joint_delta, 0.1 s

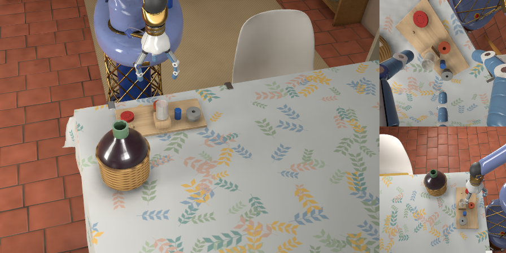R joints -15 10 -1 125 0 45 -108, 398 84 199, 0 0 -100, -53 85 0, 106, tips 0 -61 146, 53 31 147, -53 31 147. Torso joints 522. Camera 1500 37 1084, -69 10 -72, 11 99 3

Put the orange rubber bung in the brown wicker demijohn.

R497525506511495459488488t500501500i498499500m502499500
